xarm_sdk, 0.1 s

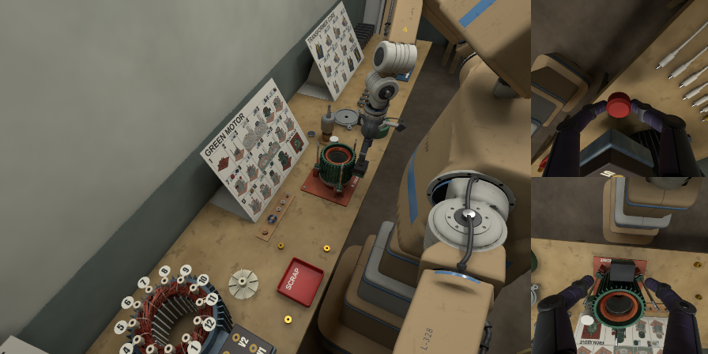R 243 -99 174, 1 2 -100, -3 100 2, 75, tips 0 -46 146, 0 45 147. L 233 669 75, 12 -12 -99, 71 70 1, 29, tips 0 22 145, 0 -23 146. Base. Camera 141 605 862, 37 -54 -76, -87 -48 -9
right.set_servo_cartesian([242.7, -99.2, 174.4, 179.0, 0.4, -178.2])
right.set_gripper_position(506)
right.move_thumb(0.0, -46.2, 146.3)
right.move_index(0.0, 45.5, 146.7)
left.set_servo_cartesian([233.3, 669.3, 75.4, 179.6, 9.7, 134.6])
left.set_gripper_position(195)
left.move_thumb(0.0, 22.1, 145.3)
left.move_index(0.0, -23.4, 145.9)
base.move(0.0, 0.0, 0.0)

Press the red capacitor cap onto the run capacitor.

right.set_servo_cartesian([241.9, -113.7, 186.2, 179.2, 1.2, -171.0])
right.set_gripper_position(510)
right.move_thumb(0.0, -46.4, 146.3)
right.move_index(0.0, 45.8, 146.8)
left.set_servo_cartesian([207.5, 650.8, 84.2, 180.0, 9.9, 134.6])
left.set_gripper_position(95)
left.move_thumb(0.0, 2.1, 136.7)
left.move_index(0.0, 7.5, 132.9)
base.move(0.0, 0.2, 0.0)
